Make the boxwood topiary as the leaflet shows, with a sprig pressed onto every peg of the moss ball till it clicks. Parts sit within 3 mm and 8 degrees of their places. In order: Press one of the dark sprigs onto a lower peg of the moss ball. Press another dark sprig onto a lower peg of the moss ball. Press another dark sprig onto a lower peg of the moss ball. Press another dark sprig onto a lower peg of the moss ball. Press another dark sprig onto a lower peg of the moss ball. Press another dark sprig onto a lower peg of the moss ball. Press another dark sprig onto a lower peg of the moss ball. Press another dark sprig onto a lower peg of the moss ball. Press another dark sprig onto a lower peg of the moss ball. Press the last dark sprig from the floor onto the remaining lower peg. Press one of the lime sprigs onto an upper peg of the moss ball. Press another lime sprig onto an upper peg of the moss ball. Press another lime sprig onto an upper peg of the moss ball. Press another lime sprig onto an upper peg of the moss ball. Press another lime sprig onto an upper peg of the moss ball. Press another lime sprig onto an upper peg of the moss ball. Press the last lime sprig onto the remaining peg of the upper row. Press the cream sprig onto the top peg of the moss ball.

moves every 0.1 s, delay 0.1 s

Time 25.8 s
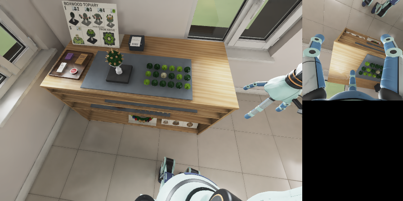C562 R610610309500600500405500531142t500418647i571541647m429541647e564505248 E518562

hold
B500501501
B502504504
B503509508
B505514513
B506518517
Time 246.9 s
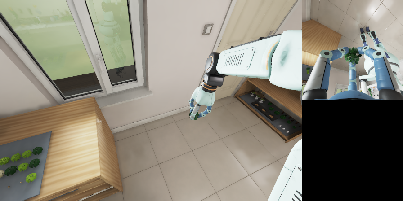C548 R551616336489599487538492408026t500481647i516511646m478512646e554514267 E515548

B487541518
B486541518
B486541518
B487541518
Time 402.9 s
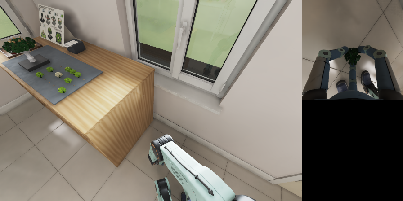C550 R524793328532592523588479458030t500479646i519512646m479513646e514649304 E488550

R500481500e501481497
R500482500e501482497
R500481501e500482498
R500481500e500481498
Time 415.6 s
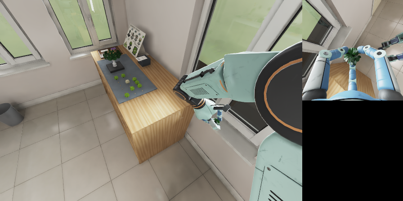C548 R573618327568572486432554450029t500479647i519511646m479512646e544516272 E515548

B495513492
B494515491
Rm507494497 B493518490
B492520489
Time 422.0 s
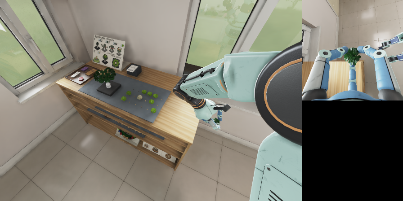C548 R573618327568572486432554450029t500479646i519511646m478512646e544516272 E515548

Rt499506498m508495497 B504525497
B504527497
B504527497
B504528497
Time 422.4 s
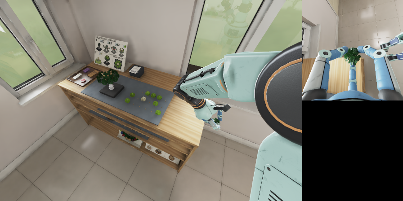C548 R574618326568572486432554450029t500479647i520511647m479513646e545516271 E515548

B504529496
B504531496
B505532496
B505533496
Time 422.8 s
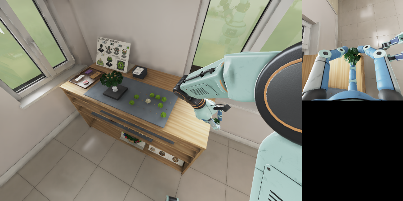C548 R573618327568572486432554450029t500479647i520511647m479513646e544516272 E515548

B505533496
B505534496
B505535496
B505536496
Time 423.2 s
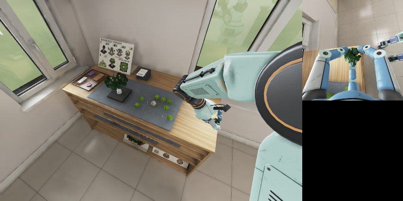C548 R573618327568572486432554450029t500479647i520511647m479513646e544516272 E515548

B505537496
B505537495
Rm507493497 B506537495
B506538496
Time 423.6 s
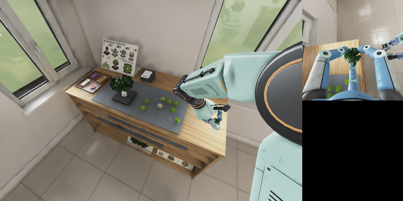C548 R574618327568572486432554450029t500479647i520511647m479512646e545516272 E515548

B506539496
B505539495
B505539495
B506539495
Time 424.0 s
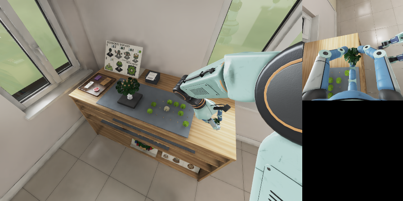C548 R574618326568572486432554450029t500479647i520511647m479512646e545516272 E515548

B506540495
B506541495
B506541495
B506542495
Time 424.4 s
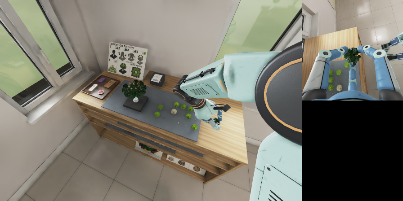C548 R573618327568572486432554450029t500479647i520511647m479512646e544516272 E515548

B506541495
B506541495
B506541495
B506542495
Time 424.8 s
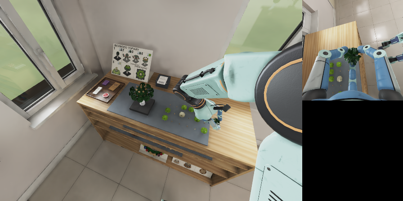C548 R573618327568572486432554450029t500479647i520511647m479512646e545516272 E515548

B506542495
B506541495
B506541495
B506541495
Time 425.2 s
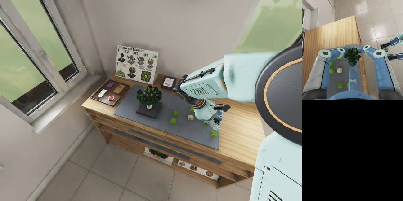C548 R573618327568572486432554450029t500479647i520511647m479512646e544516272 E515548

B506540496
B506540496
B506540495
Ri496499499 B506539495
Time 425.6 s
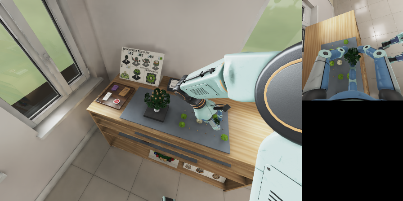C548 R573618327568572486432554450029t500479647i520511647m479512646e545516272 E515548

B506539495
B505538495
B505538496
B505537496
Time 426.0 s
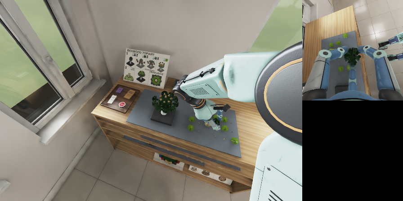C548 R573618327568572486432554450029t500479647i519511647m479512646e544516272 E515548

B505537496
B506536495
B506536495
B505534496
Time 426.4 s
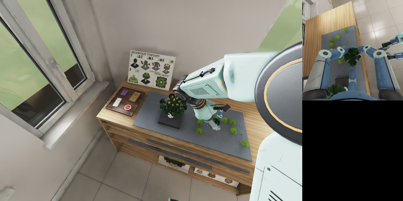C548 R574618326568572486432554450029t500479647i519511647m479512646e545516271 E515548

B504534496
B505533496
B505533496
B505531497
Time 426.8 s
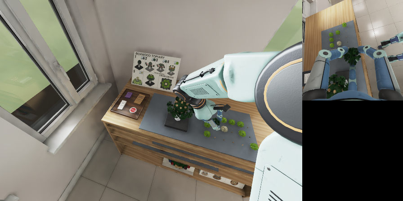C548 R574618327568572486432554450029t500479647i519511647m479512646e545516272 E515548

Ri496497499 B504530497
B504529496
B504528496
B504527497
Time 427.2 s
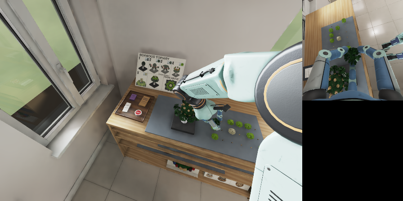C548 R574618327568572486432554450029t500479647i519511647m479512646e545516272 E515548

B504526497
B503525497
B503524497
B503522497
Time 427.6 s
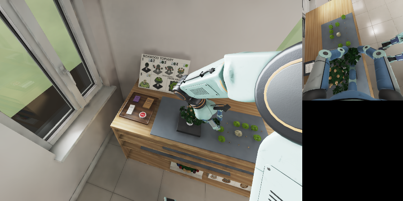C548 R573618327568572486432554450029t500479647i519511647m479512646e545516272 E515548

B503521497
B503520498
B503519498
B503517498
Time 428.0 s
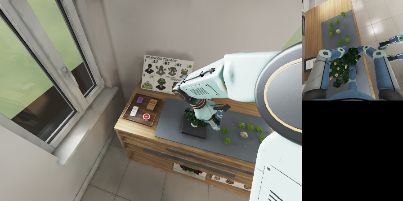C548 R574618327568572486432554450029t500479647i519511647m479512646e545516272 E515548

B502516498
B502515498
B502513498
B502512499
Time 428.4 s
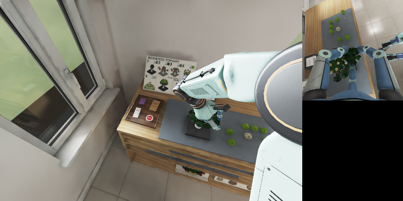C548 R574618327568572486432554450029t500479647i519511647m479512646e545516272 E515548

B501511499
B501509499
B501507499
B501506499
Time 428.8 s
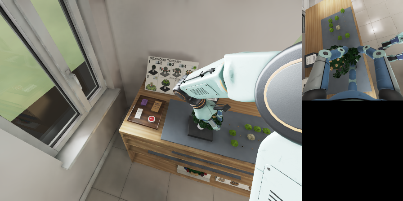C548 R574618327568572486432554450029t500479647i519511647m479512646e545516272 E515548

B501505499
B501504500
hold
hold
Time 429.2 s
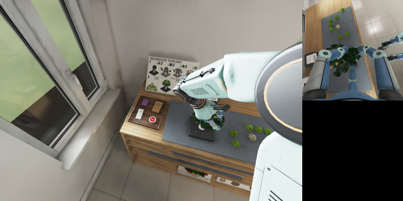C548 R574618326568572486432554450029t500479647i519511647m479512646e545516271 E515548

hold
R500500502499498499500
R499500505498496498500
R498501507497494497500i496497498m507494497
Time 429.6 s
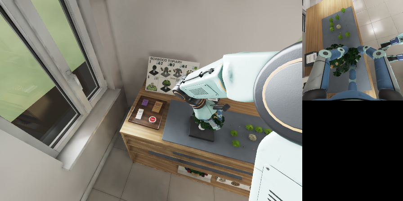C548 R573618328570571487434555448029t500479647i519511647m479512646e544517272 E515548

R498501509496493497500
R497501512495491495500
R496501514494489494500
R495502515493488493500
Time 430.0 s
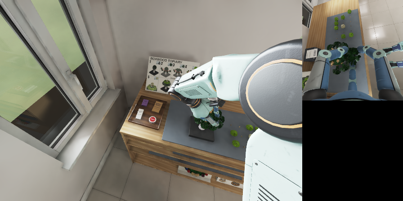C548 R572619333576565491446554436029t500479647i519511647m479512646e541519276 E515548

R495502516492487493500
R496502517492487492500
R496503517492487492500
R496503518492487492500i496497498
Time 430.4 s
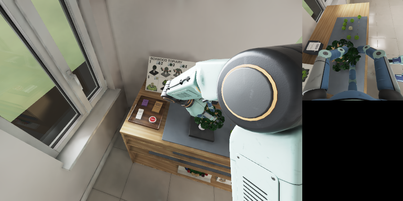C548 R571619340584555499466550421029t500479647i519511647m479512646e537524282 E515548

R496503518492488491500
R496504518492488490500t499508497i494496497m508493496
R495504518492488490500t499507498i496497498m507494497
R495504518492488490500
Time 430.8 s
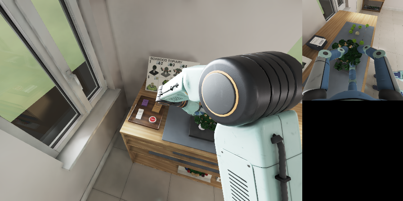C548 R569620348590543508488543410029t500479647i519510646m478512646e533530287 E515548

R496505518492489490500t499507497i495497497
R496506519492489490500i496497498
R496506520492489489500
R496506519492490489500
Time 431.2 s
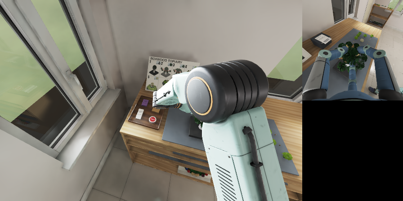C548 R567622357593530519509531405029t500479647i519510646m478512646e530537293 E515548

R496507519492490489500
R496508520492490488500
R496509520492491487500
R497511521492491487500
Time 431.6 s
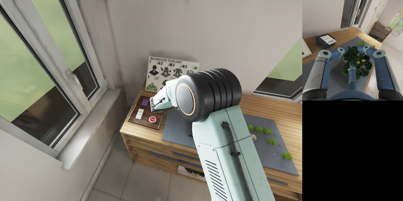C548 R565625366594517528526516405029t500479647i519510646m478512646e527546299 E515548

R497512520492491488500
R497514520492491487500
R497515520493492486500t499508497i495497498m508494496
R498518520494492486500i494496497m509493496
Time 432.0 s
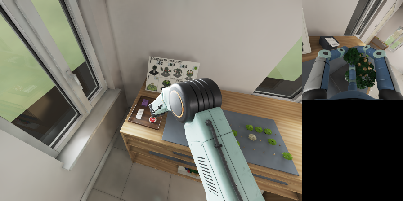C548 R564631375592502539539498408029t500479647i519510646m479512646e525558305 E515548

R500522520494492486500t499509497i493496497m510493496
R502527516495493487500
R505531511496494488500t499508497m509493496
R507531503498495491500
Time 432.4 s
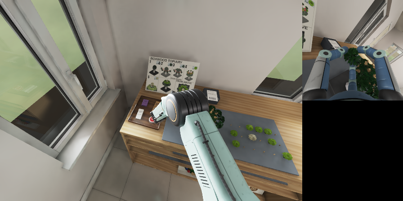C548 R565641382587488548545483413028t500479647i519510646m479512646e526574311 E515548

R509527496500496494500
R511520491500498497500
R511513488500499499500
R509507489
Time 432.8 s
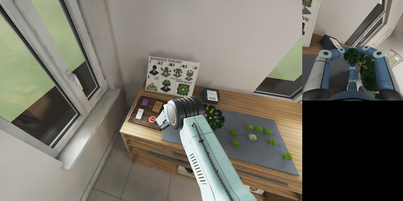C548 R569650379585483551547480414028t500479647i519510646m479512646e528582313 E515548

R506503492
R503501496
Ri495496498
hold
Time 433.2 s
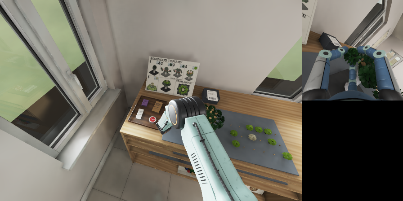C548 R570651377584483551548480414028t500479647i519510646m479512646e529582314 E515548

hold
R501500498t499506498i497498499m507494497
R501499496500501500500
R502499496t499507497
R503500496
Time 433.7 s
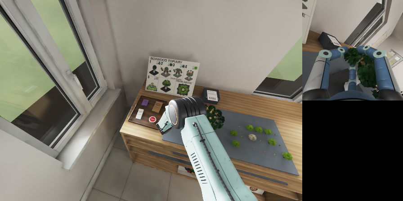C548 R571651376585483550547480414029t500479647i519511646m479512646e529581313 E515548

R504501496
R503500496
R502500496
R502500497
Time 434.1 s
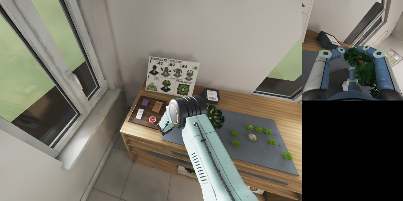C548 R572651374585483550547480414029t500479647i519511646m479512646e529580314 E515548

R502500498
R502500498
hold
R501500499
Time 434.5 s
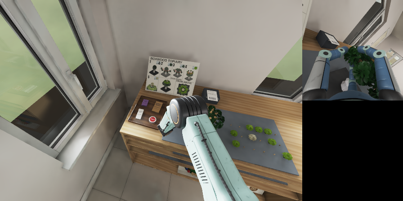C548 R573651373585483550547480414029t500479647i519511646m479512646e530580314 E515548

R501500499
R501500499
R501500498
hold
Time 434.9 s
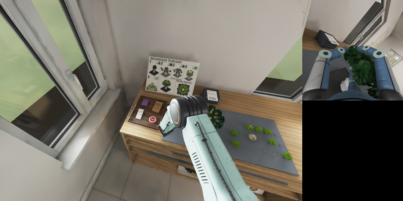C548 R573651373585483550547480414029t500479647i519511646m479512646e530580314 E515548

R501500499
R501500499
R501500498
R501500498
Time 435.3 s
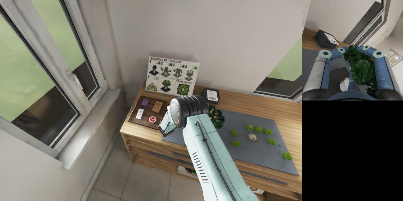C548 R574651372585483550547480414029t500479647i519511646m479512646e530580314 E515548

R502500498
Ri495498498m508493496
R502500498t499509497i494498498m509492496
R502500497i493497497m509492495
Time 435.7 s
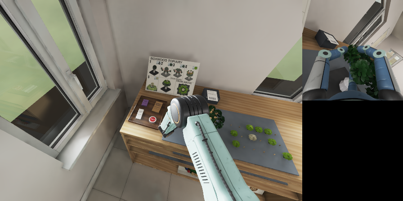C548 R574651372585483550547480414029t500478647i519510646m479511646e530580313 E515548

R503500497
R500500500500500500500t499510496i494498498m509493496
R500500500i494499498
hold
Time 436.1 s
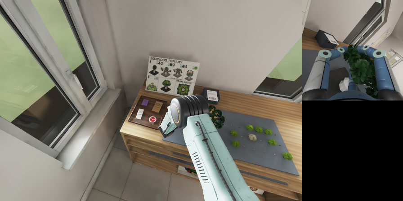C548 R574651372585483551547480414028t500478647i519510646m479511646e530580313 E515548

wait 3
R501500500500501500500t500507497i496499498m507495497
R500500500t500502499i499500499m502498499
R500501500t500499500i501500500m499500500
R500501501t500499500i501500500m499500500
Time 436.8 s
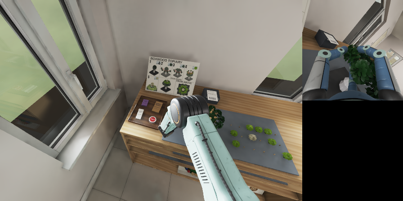C548 R574651372585483550547480414031t500477647i520510646m478512646e530580314 E515548

R500502502t500497500i502502500m497501500
R500504503t500499500i500501500m499500500
R499504503t500491500i507504500m493503500
R498503503t500487500i512508500m488507500
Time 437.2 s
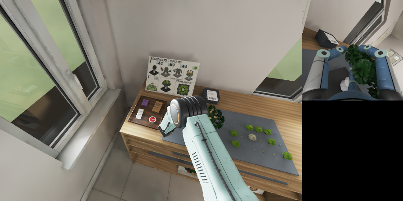C548 R574652373585483550547480414038t500474647i524513647m475514647e530581314 E515548

R497503505i512508500
R495502507i507505500m496503500
R491500511i501501500
R489499514
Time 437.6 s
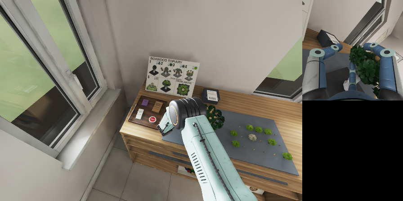C548 R571653376585483550547480414061t500463647i534520647m467519647e529583314 E515548

R489499515i498499500
R489496516499500500500
R489485517499501501500t500501500
R491473516499503503500
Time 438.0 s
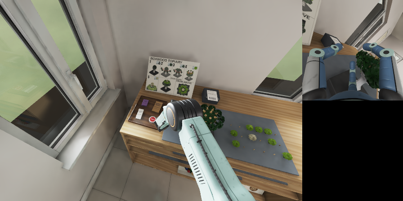C548 R566650383586484549546480413059t500463647i532519647m467519647e527584313 E515548

R499464508500506507500
R508462500502509510500
R508475498502506507500
R503492499500502503500
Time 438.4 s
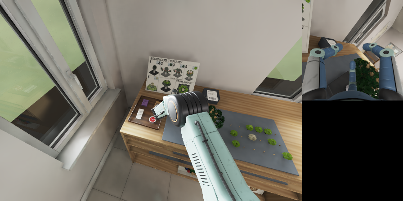C548 R568637385591493541539485409058t500463647i532519647m467519647e527571311 E515548

hold
hold
hold
R508488496503505506500
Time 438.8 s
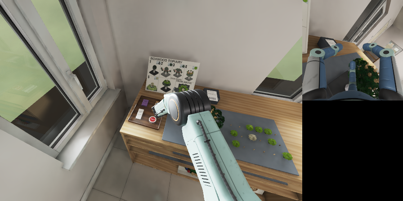C548 R568637385591494540539485409058t500463647i532519647m467519647e527571311 E515548

R515477492506509511500
R519475489507511514500
R519481489507512514500
R519484489507512513500
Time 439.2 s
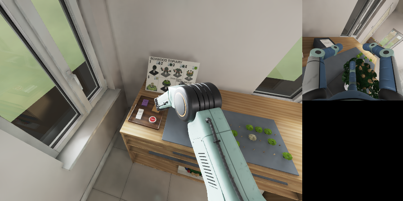C548 R575628380596508526526501404058t500463647i532519647m467519647e531559307 E515548

R518487490507511513500
R518488490507511513500
R518490490508511512500
R518492490508512512500
